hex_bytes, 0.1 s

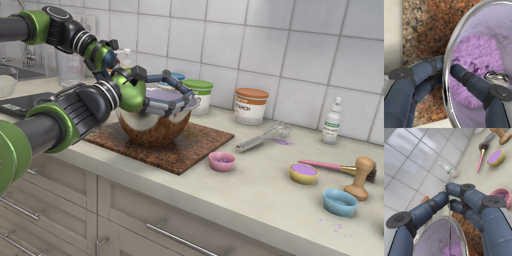R -1 153 647, 93 7 35, 19 73 -65, 0, tips 0 -7 145, 12 6 147, -12 6 145. L -159 212 825, 54 82 20, 76 -37 -53, 0, tips 0 11 145, 12 -4 145, -12 -5 146. Camera 318, 3 33 94, 100 -10 0

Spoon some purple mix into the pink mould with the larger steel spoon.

7C380C7FD8108037E3FF2800800800800800800800800800800800800800800800FFF800800800800800800800800800
